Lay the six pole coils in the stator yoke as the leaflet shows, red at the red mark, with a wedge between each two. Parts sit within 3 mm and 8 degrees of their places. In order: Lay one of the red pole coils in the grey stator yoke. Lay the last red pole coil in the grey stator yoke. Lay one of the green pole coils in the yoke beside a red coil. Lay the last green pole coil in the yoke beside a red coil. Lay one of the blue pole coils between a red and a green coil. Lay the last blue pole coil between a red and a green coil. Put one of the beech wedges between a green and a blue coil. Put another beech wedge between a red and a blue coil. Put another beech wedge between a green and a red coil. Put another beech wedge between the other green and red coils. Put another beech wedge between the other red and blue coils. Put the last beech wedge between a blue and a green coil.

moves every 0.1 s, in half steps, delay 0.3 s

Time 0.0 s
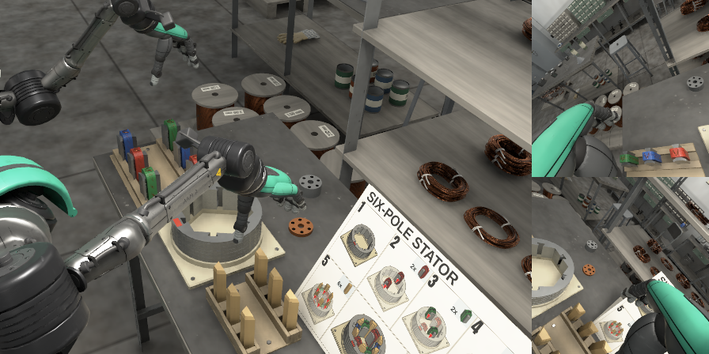C538 R506663433500600500565500576096t515488623i521606624m504606625r487607622l472604602e446611342 L457650536500600500435500424096t515512623i521394624m504394625r487393622l472396602e382662522

hold
Lm500502500
Li498500500m500519499r500511501l500502501
Li496500500m500544485r500542494l502524507
Li495500500m502555462r502563467l506554496
Lm502541456r503550448l507561468
Li498500500m502517469r502523457l505538455
Ll501511465
Lm500501494l500500486
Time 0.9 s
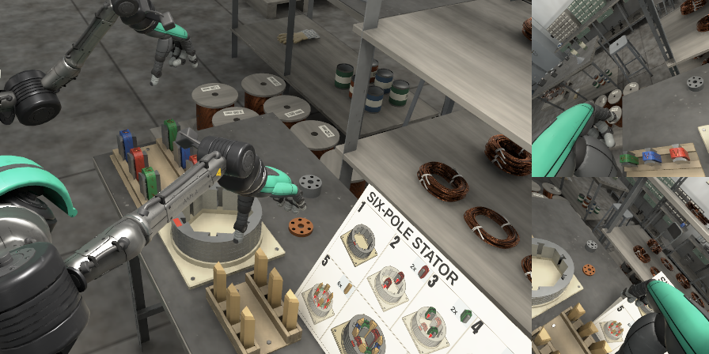C538 R506663433500600500565500576096t515488623i521606624m504606625r487607622l472604602e446611342 L457650536500600500435500424076t515512623i517395624m505448599r488450602l476438605e382662522

Lm500500496r500500498l501500497
Rm500498500 Lr500500498l501500498
Ri498500500m500481499r500489501l500498501 Lr500500498
Ri496500500m500456485r500458494l502476507 Lr500500498
Ri495500500m502445462r502437467l506446496 Ll500500499
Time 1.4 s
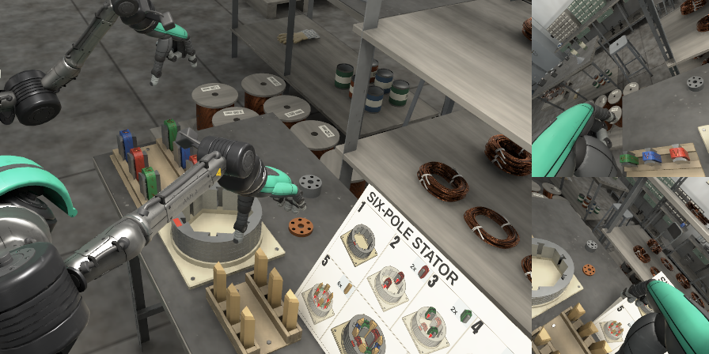C538 R506663433500600500565500576096t515488623i521606624m504606625r487607622l472604602e446611342 L457650536500600500435500424072t515512623i515394624m506456575r490461570l479462563e382662522

Rm502459456r503450448l507439468 Lr500500499
Ri498500500m502483469l505462455 Lr500499499l500499499
Rl501489465
Rm500499494l500500486 Lr500499499
Rm500500496r500500495l501500495
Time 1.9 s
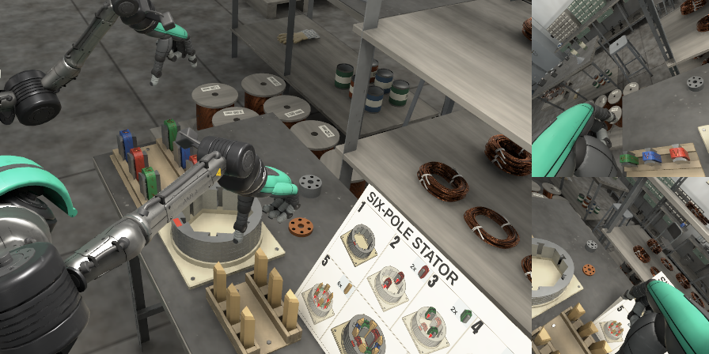C538 R506663433500600500565500576071t515488623i516604624m506545585r490540580l478541586e446611342 L457650536500600500435500424072t515512623i515394624m506456575r490461567l479462561e382662522

Rl501501496 B500500495
Rl500501497 B500499483
B501499465
B501498450
R502500498 B501498438
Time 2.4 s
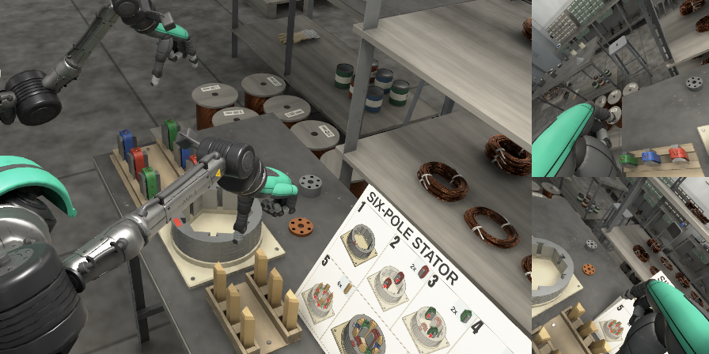C538 R506663432500600500566500575072t515488623i515606624m506544575r490540567l479539560e446611342 L458650535500600500434500424072t515512623i515394624m506456575r490460566l479461560e382662522

B501497431
B502498429
L498498500 B502498433
B501498441
B501498454
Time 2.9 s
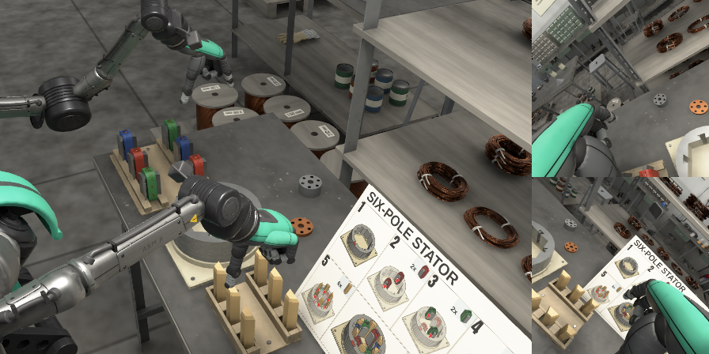C538 R505663403500600500579500561072t515488623i515606624m506544575r490540566l479539559e430611328 L479650514500600500421500439072t515512623i515394624m506456575r490460566l479461560e400662517

B500499471
hold
hold
hold
hold
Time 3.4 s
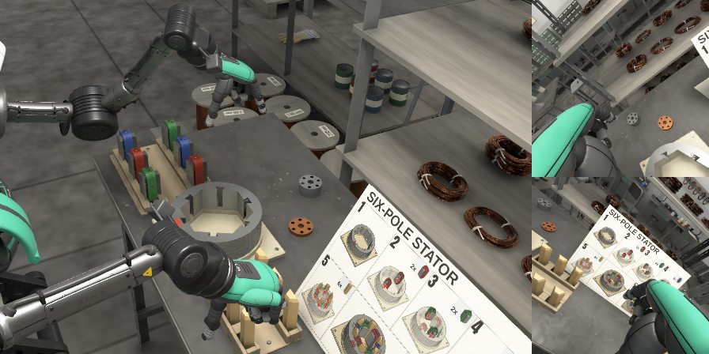C538 R500664380500600500588500547072t515488623i515606624m506544575r490540566l479539559e412611318 L493650494500600500412500453072t515512623i515394624m506456575r490460566l479461560e417662509

hold
hold
hold
hold
hold
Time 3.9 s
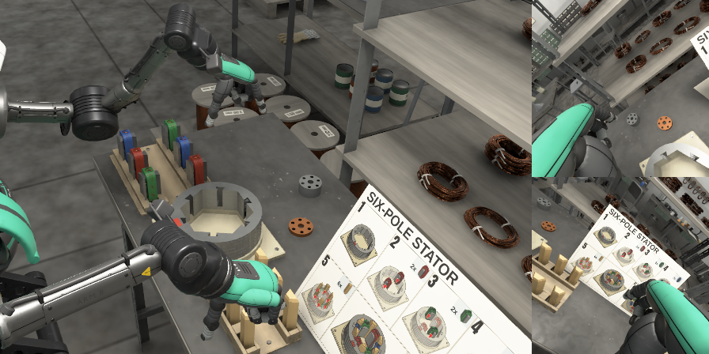C538 R500664380500600500588500547072t515488623i515606624m506544575r490540566l479539559e412611318 L493650494500600500412500453072t515512623i515394624m506456575r490460566l479461560e417662509

R502500500
R508502500504502501500e511520492
R516504501506502501500e522538486
R524506506509502502500e533554483
R531508510509502502500e546566485
R538512519509502504500e559574490
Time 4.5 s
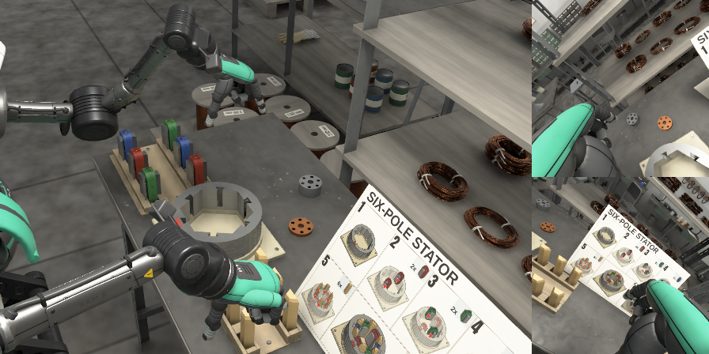C538 R501664381499600502589500546072t515488623i515606624m506544575r490540566l479539559e412612317 L492650495500600500412500453072t515512623i515394624m506456575r490460566l479461560e417662509

R543512532509502504500e571576500
R546512546507500503500e582576512
R546508558502498502500e589568525
R544502569498498500500e593552537
R541496575494498501500
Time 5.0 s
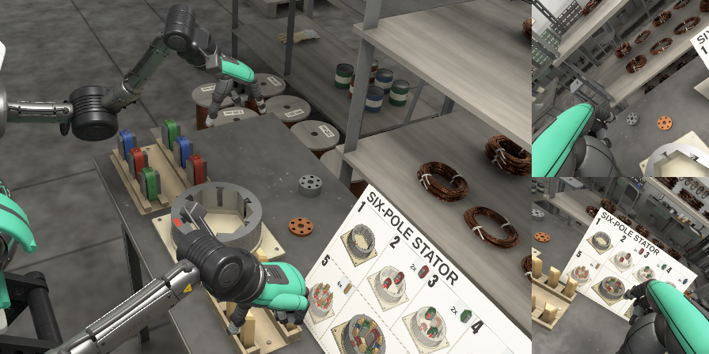C538 R510666386496599510589499545072t515488623i515606624m506544575r490540566l479539559e425629314 L493650494500600500412500453072t515512623i515394624m506456575r490460566l479461560e417662509

R536486579491498498500e589528556
R529482576491498496500e576512556
R523476567491498494500e559500551
R517476554490498492500e545494544
R510482539493500493500
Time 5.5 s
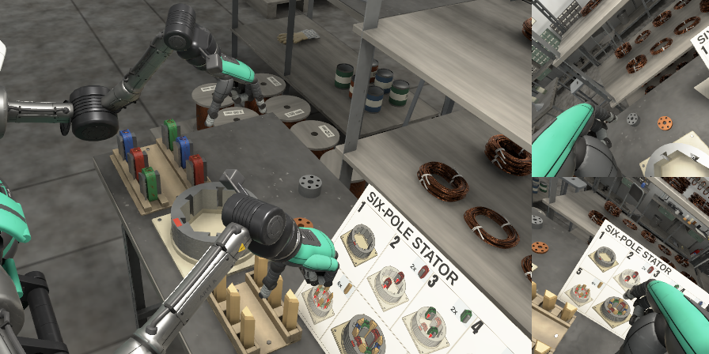C538 R521666404495600506588501547072t515488623i515606624m506544575r490540566l479539559e449642325 L493650495500600500412500453072t515512623i515394624m506456575r490460566l479461560e417662509

R505488524
R502496510498500498500
hold
hold
hold
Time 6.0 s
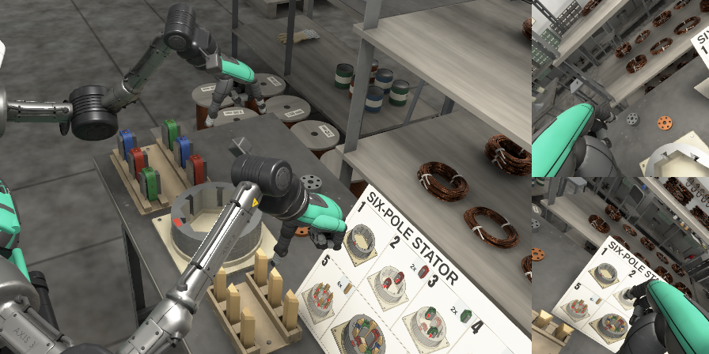C538 R525661414499600500588500547072t515488623i515606624m506544575r490540566l479539559e460642335 L493650495500600500412500453072t515512623i515394624m506456575r490460566l479461560e417662509

L492510512500514500500t500495501i500504501e488510523
L485524525500530500500t500490502i500510502e469520551
L472542544500548500500t500489501i500512501e445528580
L462552554500564500500t500487500i500513500e423530595
L455560562498574500500t500490500i500511500e417538584
L456562564498578500500t500489500i500512500
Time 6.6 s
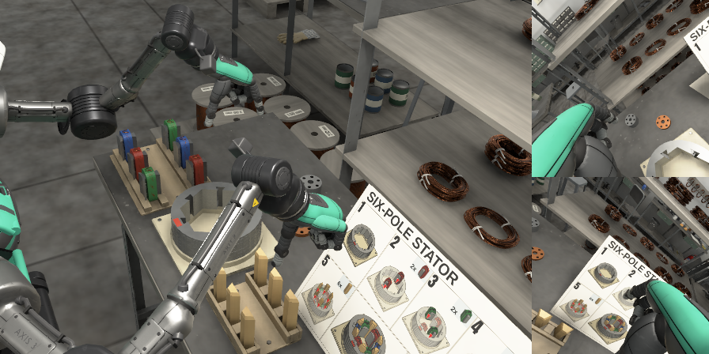C538 R525662414500600500588500547072t515488623i515606624m506544575r490540566l479539559e460642335 L491653497500600500408500462064t515507624i515400625m506456575r490460566l479461560e414664514

L458562565498580500500t500495500i500505500
L458564565498580500500t500496500i500505500
L456564568498580500500t500497500
L456564568498578500500t500497500
L458568563500576500500t500497500
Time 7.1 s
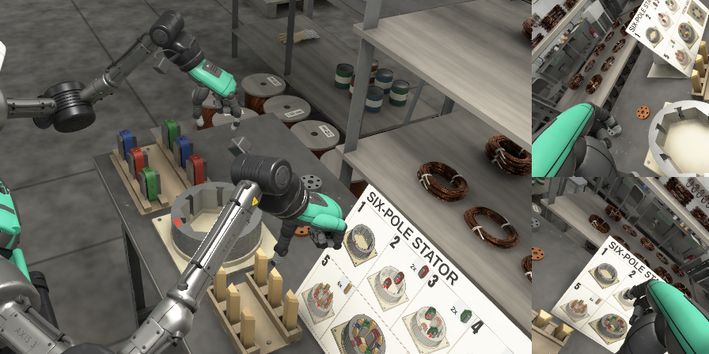C538 R525661414500600500588500548072t515488623i515606624m506544575r490540566l479539559e460642335 L481667512500600501403500523038t515491625i515418625m506456575r490460566l479461560e396673531

L460574557500572500500i500504500l500500499
L470578543500554500500t500492499i500510499m500500497r500500498l500500498
L479576529500536500500t500499500i500502500m500500499r500500499l501500500
L489562514500518500500i500496500l500500501
L495542505m500500502r500500501l500500501
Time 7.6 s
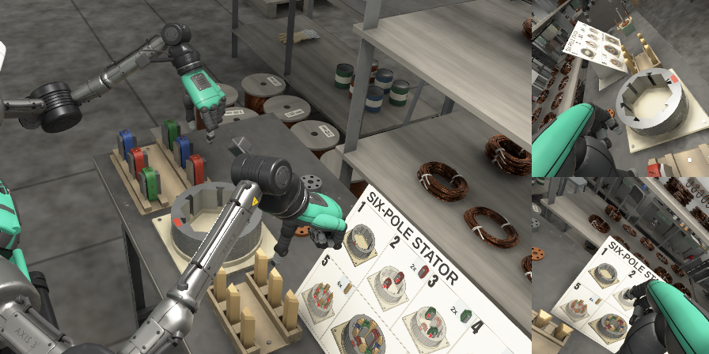C538 R525661414500600500588500547072t515488623i515606624m506544575r490540566l479539559e460642335 L470685528500600500439500579033t515487625i515421626m506456575r490460566l479461560e387676536

L498522500m500500501
hold
hold
hold
hold
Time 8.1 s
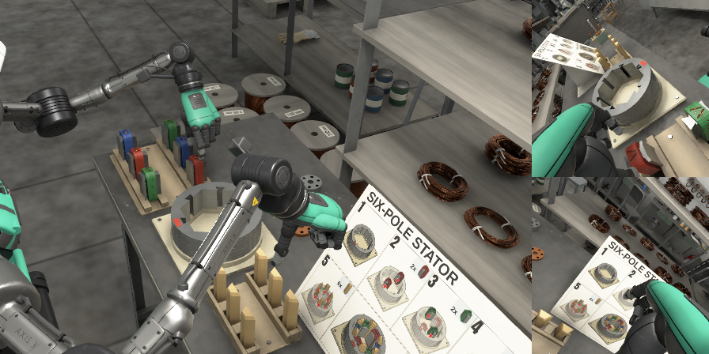C538 R525661414500600500588500547072t515488623i515606624m506544575r490540566l479539559e460642335 L467699532500600499453501588032t515486625i515421625m506456574r490460566l478461560e385680536

L498514502
L496530503502502500500
L496544503
L498548502
L500540500
L500528500
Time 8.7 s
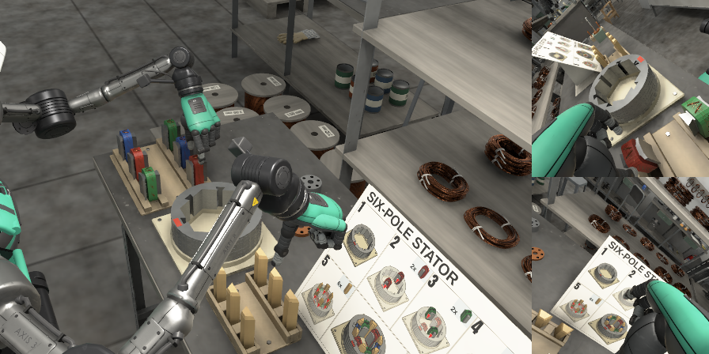C538 R525661414500600500588500547072t515488623i515606624m506544575r490540566l479539559e460642335 L467703532500600500454500589032t515486625i515421625m506456574r490460566l478461560e384681535

L500514500
hold
hold
hold
Lt500494500i500505500
